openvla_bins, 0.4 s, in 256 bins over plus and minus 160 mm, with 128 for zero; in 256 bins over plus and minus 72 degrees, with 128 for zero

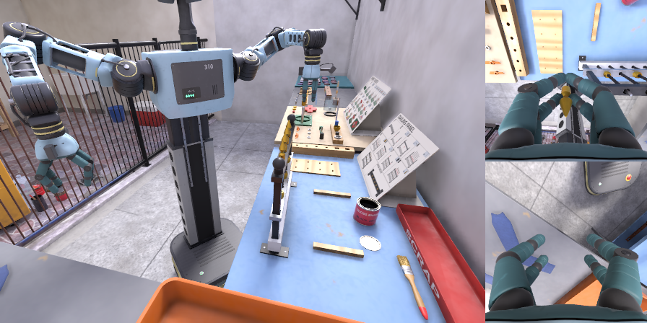R -458 54 632, 3 88 47, 93 -20 31, 59, tips 19 -38 131, 19 37 131, -19 37 131, -19 -37 131. L 278 -266 985, 4 88 48, -26 47 -84, 0, tips 18 5 131, 19 -7 131, -19 -12 131, -19 12 131. Base. Camera 618, -3 -88 -47

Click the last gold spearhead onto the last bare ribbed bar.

128 129 128 128 128 128 135 128 128 128 128 128 128 128 128 128 128 128 128 97 167 70 128 128 128 0 128 128 128 128 128 128 128 128 128 128 128 128 128 128 128
